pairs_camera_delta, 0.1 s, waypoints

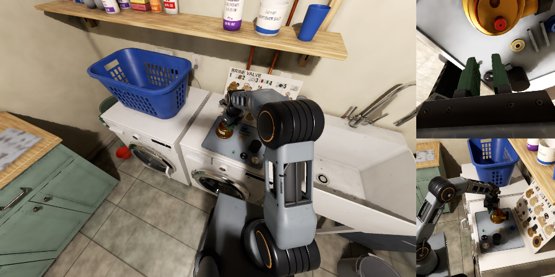R 120 -65 751, 0 58 81, 78 -51 37, 21. Base. Camera 698, 0 -59 -81

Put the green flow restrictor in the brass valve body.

position x=+12 y=+74 z=-9 rotation rx=-0.3 ry=-1.1 rz=-1.6 | base forward=+0 left=+0 turn_left=+0.0
